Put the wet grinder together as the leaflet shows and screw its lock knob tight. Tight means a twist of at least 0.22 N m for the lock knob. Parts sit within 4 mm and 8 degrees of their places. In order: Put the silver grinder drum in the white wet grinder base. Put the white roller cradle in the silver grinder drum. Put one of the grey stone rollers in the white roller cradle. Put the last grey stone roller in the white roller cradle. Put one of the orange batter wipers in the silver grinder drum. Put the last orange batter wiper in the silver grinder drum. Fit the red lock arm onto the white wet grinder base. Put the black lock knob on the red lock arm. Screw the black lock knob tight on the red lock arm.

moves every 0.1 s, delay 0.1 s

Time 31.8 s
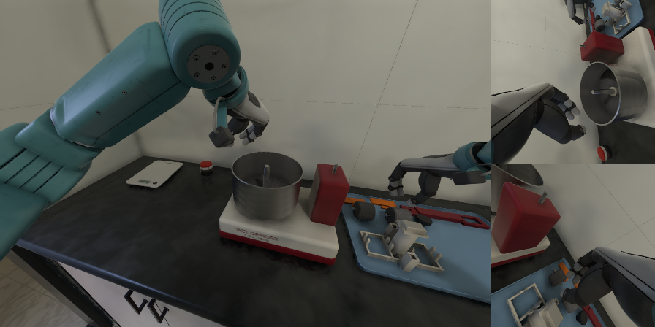C530 R602570328506600504497496600022t515528624i522566626m504565625e638543243 L499536338466579551417500444021t515471624i521435625m505435625e432530297 E500529

R518513491498518504500
R513509493498512503500
R508505495499507501500
R503503498
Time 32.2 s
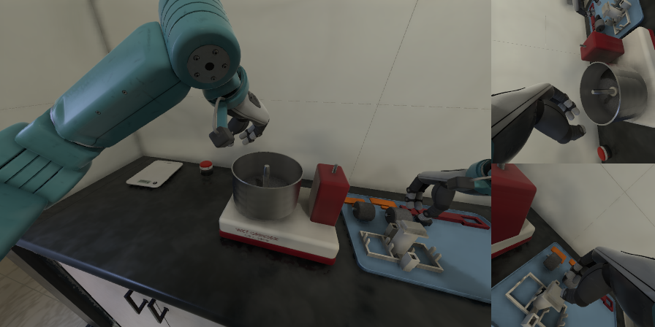C530 R610576324500600500523500597022t515528624i522566626m504565625e640545238 L499536338466579551417500444021t515471624i521435625m505435625e432530297 E500529

R500501500500501500500
hold
hold
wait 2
R500500501 L500500501
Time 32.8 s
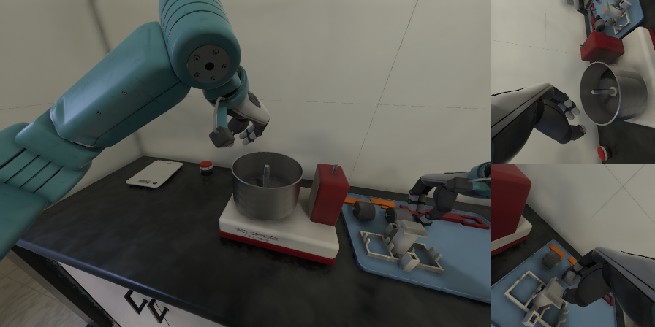C530 R610576323500600500526500596022t515528624i522566626m504565625e640545238 L499536338466579551417500444021t515471624i521435625m505435625e432530297 E500529

hold
hold
R500501500 L500501500
hold
hold
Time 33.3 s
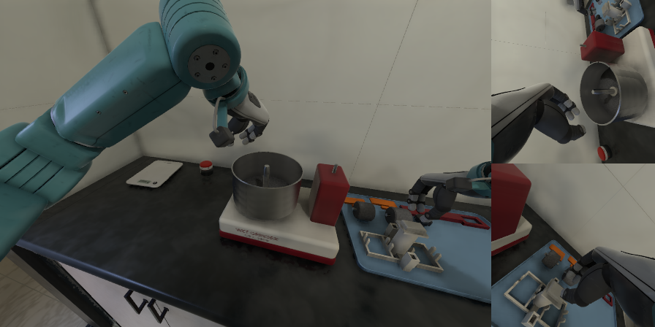C530 R610576324500600500526500596022t515528624i522566626m504565625e640545238 L500536338466579551417500444021t515471624i521435625m505435625e432530297 E500529

R500504499t500495500i500504500m501505500
R500509498t500490500i500510500m501510500
R500515497t500489500i500511500m500511500
R501518498t500492500
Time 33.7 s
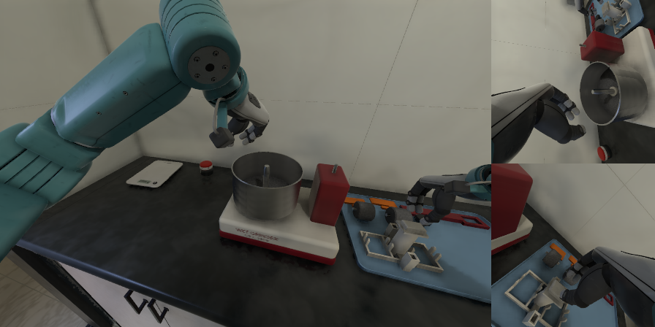C530 R610578323500600500526500597030t515524625i522570626m504570625e640545237 L499536338466579551417500444021t515471624i521435625m505435625e432530297 E500529

R501517499
R500514499
R499509500
R499505501
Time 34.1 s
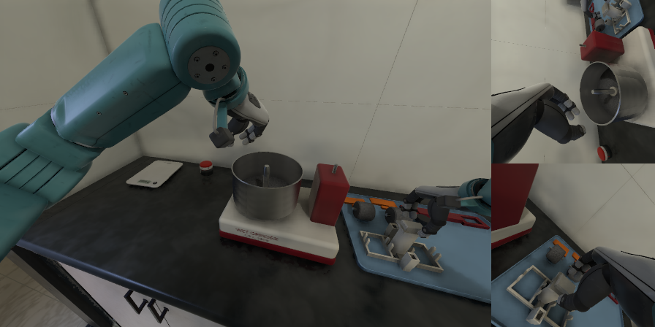C530 R611585323500600500526500596045t515517625i522577626m504577626e640546235 L499536338466579551417500444021t515471624i521435625m505435625e432530297 E500529

hold
R500501500
hold
hold
Rt500506500i499493500m500495500
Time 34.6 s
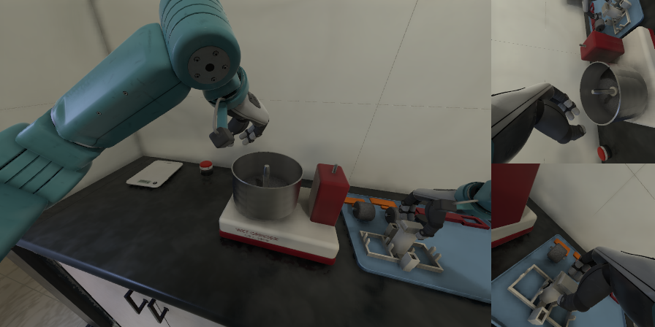C530 R610587323500600500526500596046t515517625i522577626m504577626e640546235 L499536338466579551417500444021t515471624i521435625m505435625e432530297 E500529

hold
Rt500506500i500493500m500495500
Rt500505500i500493500m500494500
Rt500499500i500493500m500495500
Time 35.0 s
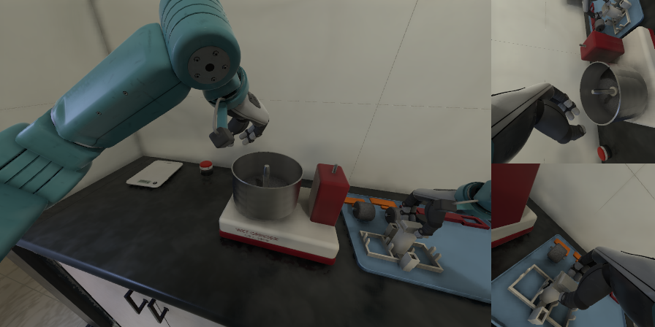C530 R610587323500600500526500596035t515522625i521571626m504572625e640546235 L499536338466579551417500444021t515471624i521435625m505435625e432530297 E500529

Ri500498499m500494500
Rt500502500i500496499m500499500
Rt501509498i500493498m500499499
R500496500 L495503500498500499500
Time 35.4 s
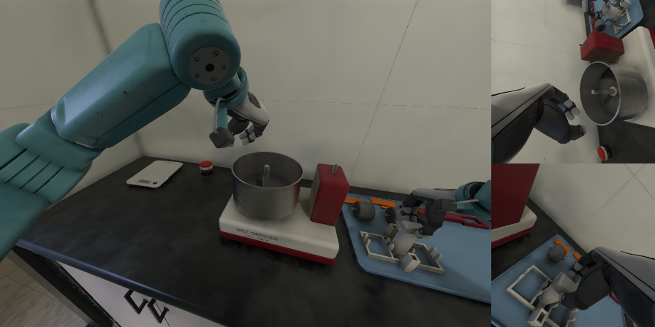C530 R610586323500600500526500596031t515521625i521566625m504567626e640546235 L499536338466579551417500444021t515471624i521435625m505435625e432530297 E500529

R500486499m500498499 L487508499494500497500
R497469501t500506499i500495499 L476515497490501493500
R493452503t500506499i500495499 L466522493485501490500
R490441504t501507499i499494499m500499500 L459527492482500489500
